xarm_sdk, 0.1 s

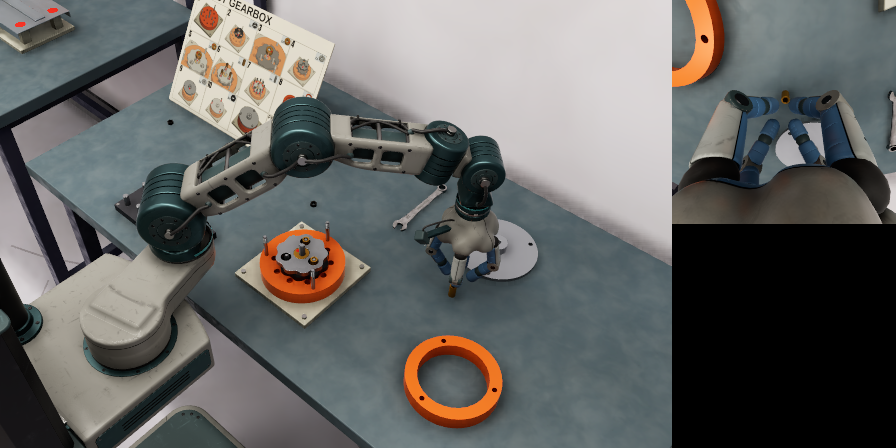R 564 -324 932, 0 0 -100, 92 39 0, 25, tips 0 -22 157, 22 0 157, 0 22 158, -22 0 158. Base. Camera -242 -740 1966, 52 46 -72, 67 -74 0
arm.set_servo_cartesian([563.9, -324.3, 932.3, -179.8, -0.1, 112.9])
arm.set_gripper_position(134)
arm.move_thumb(0.0, -22.1, 157.4)
arm.move_index(22.2, 0.0, 157.2)
arm.move_middle(0.0, 22.1, 157.6)
arm.move_ring(-22.2, 0.0, 157.5)
base.move(0.0, 0.0, 0.0)

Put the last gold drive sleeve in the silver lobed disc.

arm.set_servo_cartesian([562.6, -323.5, 929.3, -179.8, -0.1, 112.9])
arm.set_gripper_position(136)
arm.move_thumb(0.0, -22.4, 157.5)
arm.move_index(22.7, 0.0, 157.4)
arm.move_middle(0.0, 22.5, 157.7)
arm.move_ring(-22.8, 0.0, 157.7)
base.move(0.1, 0.0, 0.0)
